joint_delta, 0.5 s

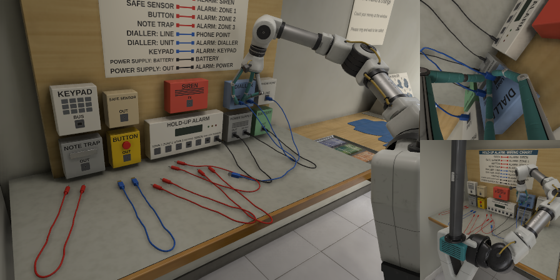R joints 137 31 -103 70 -78 91 -136, 721 -142 197, 30 -4 -95, 95 -11 30, 16, tips 0 -19 167, 11 5 201, -12 5 201. Torso joints 175. Base. Camera -26 717 495, 67 -63 -39, -67 -74 5

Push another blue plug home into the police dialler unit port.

R500500500500500500500511t500500500i506505499m494506499 B500500500
